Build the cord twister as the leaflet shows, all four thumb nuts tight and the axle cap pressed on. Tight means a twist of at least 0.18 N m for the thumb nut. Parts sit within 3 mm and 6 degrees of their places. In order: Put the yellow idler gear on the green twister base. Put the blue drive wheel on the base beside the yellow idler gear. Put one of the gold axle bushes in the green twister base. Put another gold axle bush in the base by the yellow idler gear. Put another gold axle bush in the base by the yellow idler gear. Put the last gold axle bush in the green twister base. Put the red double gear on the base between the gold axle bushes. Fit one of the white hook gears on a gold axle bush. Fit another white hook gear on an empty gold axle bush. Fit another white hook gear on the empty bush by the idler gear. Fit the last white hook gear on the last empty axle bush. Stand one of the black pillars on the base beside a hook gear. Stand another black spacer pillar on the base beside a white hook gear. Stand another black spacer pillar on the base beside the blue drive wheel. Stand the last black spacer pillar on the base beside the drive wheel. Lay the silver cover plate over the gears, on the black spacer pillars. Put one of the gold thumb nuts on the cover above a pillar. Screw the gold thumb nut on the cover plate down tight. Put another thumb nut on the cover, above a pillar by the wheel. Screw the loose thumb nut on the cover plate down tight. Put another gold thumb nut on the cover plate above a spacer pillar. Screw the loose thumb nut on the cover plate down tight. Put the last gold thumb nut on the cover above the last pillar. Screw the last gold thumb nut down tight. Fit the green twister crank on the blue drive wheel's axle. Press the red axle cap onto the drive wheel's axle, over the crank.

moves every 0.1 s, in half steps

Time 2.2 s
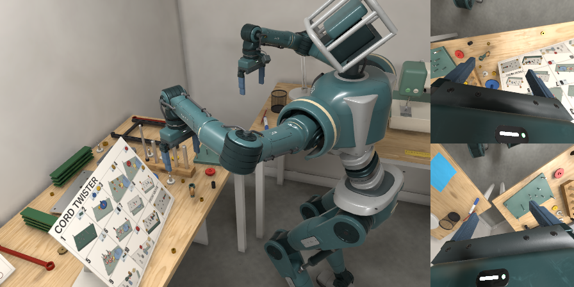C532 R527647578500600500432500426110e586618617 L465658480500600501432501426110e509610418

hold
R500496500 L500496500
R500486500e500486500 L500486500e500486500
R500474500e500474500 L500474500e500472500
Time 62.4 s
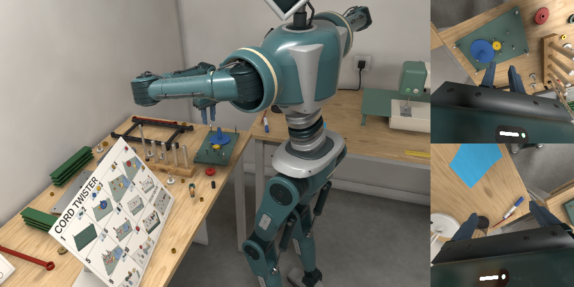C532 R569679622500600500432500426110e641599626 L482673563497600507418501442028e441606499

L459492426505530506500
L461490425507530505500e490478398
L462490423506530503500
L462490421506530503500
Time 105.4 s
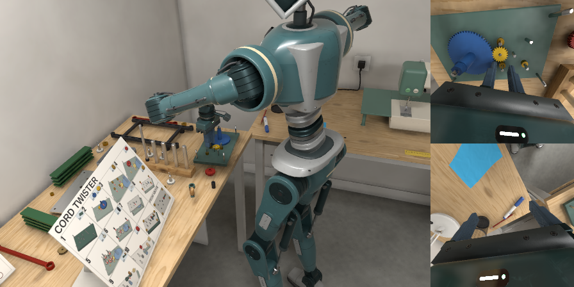C532 R569679621500600500432500426110e640598627 L481703570499600501446501416025e449625505

L500462500
L497450500
L496438498
L490428495
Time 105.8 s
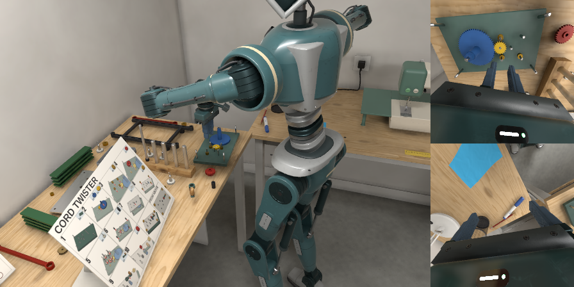C532 R569679621500600500432500426110e640598627 L480690569499600501446501416025e446619505

L483420491
L475420488499498499500
L469424487e483454478
L464426487500498500500
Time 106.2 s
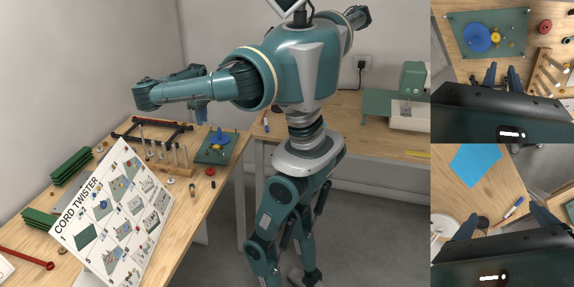C532 R569679621500600500432500426110e640598627 L475673567500600501447501415025e442610500

L461428487500498500500
L464436487
L469444487500498500500
L475454490
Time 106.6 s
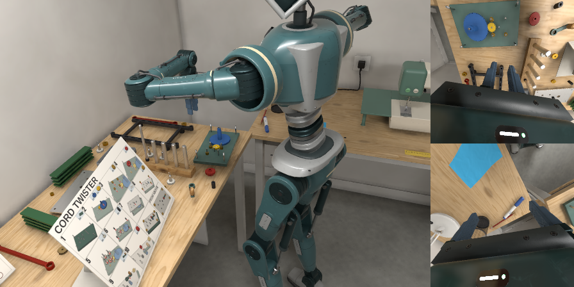C532 R569679622500600500432500426110e640598627 L467659564500600502449501414025e440603494

L479466492497498500500
L485476495
L489486497
hold
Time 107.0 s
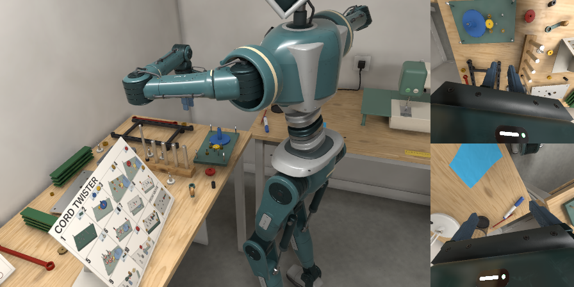C532 R569679622500600500432500426110e640598627 L464655563500600501449501414025e439600492

hold
L500500500
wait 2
B499503494
B498506487
B498506486
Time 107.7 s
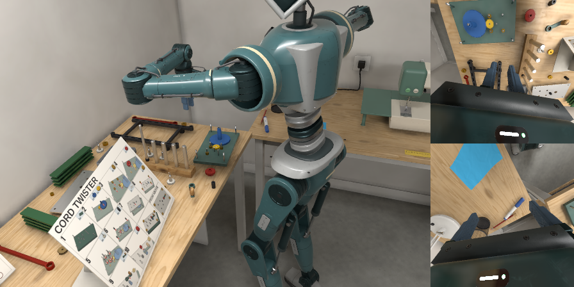C532 R570679620500600500431500428110e642598624 L464655564500600501448500415025e438600493

hold
B499501498
B499501498
B499502496
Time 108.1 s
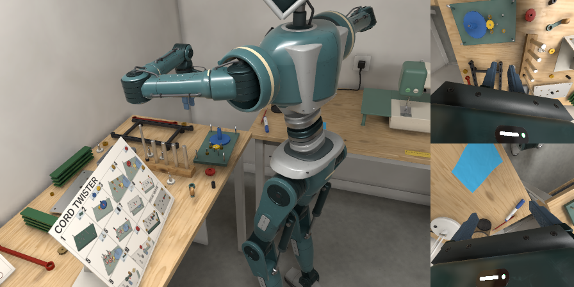C532 R572679619500600500430500429110e643598622 L465655564500600500446500416025e438600494

B500502495
B499503493
B499504492
B498504490
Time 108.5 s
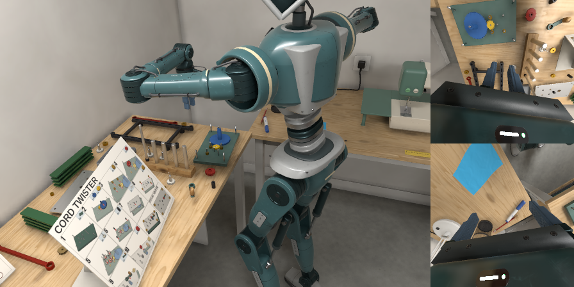C532 R573679618500600500428500430110e645598619 L465655565500600501445500417025e437600495

B498505489
B498505488
B498506487
B498506486
